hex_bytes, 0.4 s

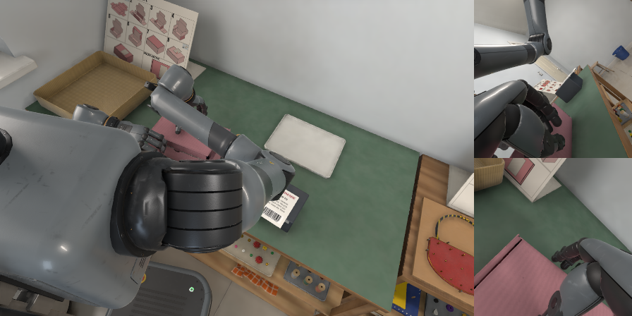R -121 691 641, -9 97 -22, 35 24 90, 96, tips 17 -17 119, 29 107 123, 6 107 125, -18 107 121. L -204 707 515, 62 78 1, -74 58 34, 10, tips 17 -33 123, 25 -60 124, 6 -60 124, -14 -65 120. Base. Camera 773, 6 81 58, 100 -7 0

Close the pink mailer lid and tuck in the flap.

7F57EF85767C7FA8020008008008008008008008008008008008008007D1809830800800800E428008008008008008008008008008088238037FE800804
